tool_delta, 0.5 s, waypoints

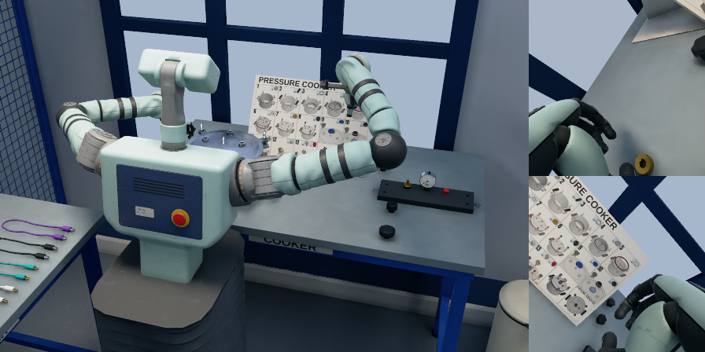R 245 781 1625, 0 100 0, 30 0 95, 9, tips 14 24 91, 15 55 92, 6 36 62. L -293 1027 1927, 0 100 0, -60 0 -80, 20, tips 14 -17 90, 14 -62 91, 5 -37 63. Base. Camera 1924, -1 52 85, 100 1 0

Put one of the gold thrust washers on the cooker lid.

R500500500500500500501t500500500i499501500m500500500 L497500547500499500497t500497500i500503500m500500499 B500500500
